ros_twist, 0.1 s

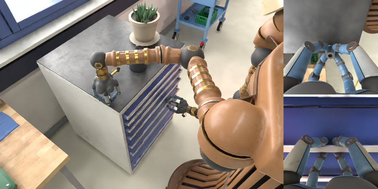R 609 -403 96, 99 0 -14, 10 71 70, 24, tips 0 -25 180, 21 -1 180, 0 20 179, -20 0 179. L 720 120 582, 0 0 -100, -71 -71 0, 23, tips 0 20 179, 22 0 179, 0 -22 178, -21 0 178. Camera 129 574 1466, 40 -51 -77, -81 -59 -3

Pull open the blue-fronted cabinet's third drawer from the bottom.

right_twist: {linear: {x: 0.001, y: -0.001, z: 0.004}, angular: {x: 0.00, y: 0.00, z: 0.00}}
right_gripper: {position: 0.004}
right_thumb: {thumb_x: 0.000, thumb_y: 0.106, thumb_z: -0.037}
right_index: {index_x: -0.108, index_y: 0.004, index_z: -0.056}
right_middle: {middle_x: -0.001, middle_y: -0.074, middle_z: -0.056}
right_ring: {ring_x: 0.077, ring_y: 0.000, ring_z: -0.058}
left_twist: {linear: {x: 0.000, y: 0.000, z: 0.000}, angular: {x: 0.00, y: 0.00, z: 0.00}}
left_gripper: {position: 0.008}
left_thumb: {thumb_x: 0.000, thumb_y: -0.011, thumb_z: -0.008}
left_index: {index_x: -0.018, index_y: -0.001, index_z: -0.008}
left_middle: {middle_x: 0.003, middle_y: 0.019, middle_z: -0.010}
left_ring: {ring_x: 0.016, ring_y: 0.000, ring_z: -0.006}
